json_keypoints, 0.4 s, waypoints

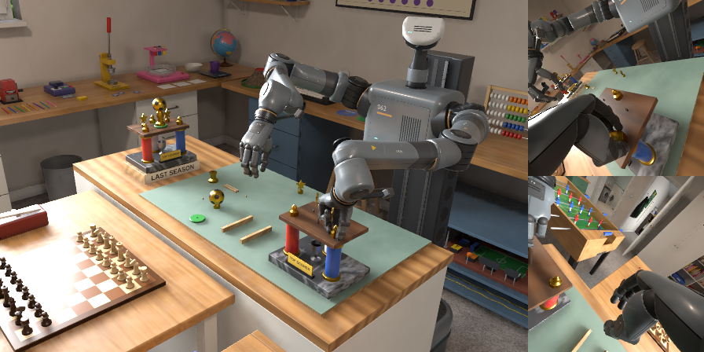R 655 -110 252, 0 0 -100, 97 25 0, 30, tips 17 24 124, 26 70 124, 6 70 124, -13 40 67. L 646 175 175, -1 -3 -100, 49 87 -3, 18, tips 19 -28 123, 25 -63 124, 6 -61 125, -13 -42 57. Base. Camera 1521 832 799, -63 -66 -40, -73 68 2
{"right": {"points": [655.1, -110.0, 371.5, 631.0, -116.2, 251.5, 679.0, -103.7, 251.5], "thumb": [17.0, 24.1, 123.5], "index": [25.7, 70.3, 124.2], "middle": [5.6, 70.0, 124.1], "ring": [-13.1, 40.0, 66.5]}, "left": {"points": [647.2, 178.5, 294.9, 655.6, 191.6, 174.4, 637.1, 158.8, 175.5], "thumb": [18.6, -27.7, 123.4], "index": [24.9, -62.7, 124.4], "middle": [5.6, -61.1, 124.6], "ring": [-13.5, -42.1, 57.1]}, "base": [0.0, 0.0, 0.000]}

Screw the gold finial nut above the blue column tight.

{"right": {"points": [655.4, -109.4, 371.4, 631.3, -115.7, 251.4, 679.2, -103.1, 251.4], "thumb": [17.1, 24.5, 123.5], "index": [25.6, 70.3, 124.2], "middle": [5.6, 70.0, 124.0], "ring": [-13.2, 40.0, 66.6]}, "left": {"points": [648.9, 178.7, 295.7, 658.9, 194.1, 175.2, 636.7, 157.2, 176.3], "thumb": [18.2, -24.2, 123.4], "index": [25.0, -64.5, 124.3], "middle": [5.6, -64.1, 124.7], "ring": [-13.2, -41.3, 57.6]}}
